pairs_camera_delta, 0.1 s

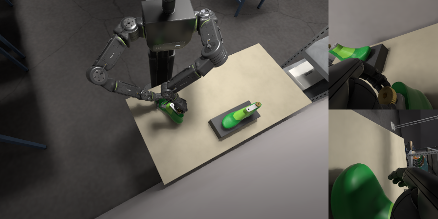R -1 -50 1147, 42 64 64, 71 -67 20, 81, tips 13 -24 95, 17 103 96, 3 104 97, -10 104 93, -24 99 77. L 97 6 999, -2 37 93, -94 -33 11, 24, tips 12 -20 104, 20 -56 105, 5 -57 105, -8 -35 48, -18 -34 44. Base. Camera 1099, 3 -37 -93

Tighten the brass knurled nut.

R: position x=-1 y=+7 z=+17 rotation rx=-0.2 ry=-0.4 rz=+0.1 thumb thumb_x=+0 thumb_y=-1 thumb_z=-1 index index_x=+0 index_y=+0 index_z=+0 middle middle_x=+1 middle_y=+0 middle_z=+0 ring ring_x=+0 ring_y=+0 ring_z=+0 little little_x=-1 little_y=+2 little_z=-2 | L: position x=-1 y=+2 z=+4 grip=-15 thumb thumb_x=+1 thumb_y=-9 thumb_z=-2 index index_x=-1 index_y=+5 index_z=-1 middle middle_x=+0 middle_y=+4 middle_z=-1 ring ring_x=+0 ring_y=+0 ring_z=+0 little little_x=+0 little_y=+0 little_z=+0 | base forward=+0 left=+0 turn_left=+0.0
